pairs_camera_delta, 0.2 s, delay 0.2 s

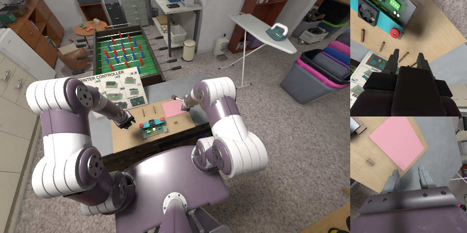R 61 -80 827, -10 2 99, 18 -98 4, 50. L -292 48 754, -4 31 95, -72 65 -25, 50. Base. Camera 808, 0 -51 -86

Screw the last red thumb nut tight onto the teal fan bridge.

R: position x=+0 y=+0 z=+0 | L: position x=-90 y=+14 z=-18 rotation rx=+13.2 ry=-11.0 rz=-9.1 grip=-1 | base forward=+0 left=+0 turn_left=+0.0
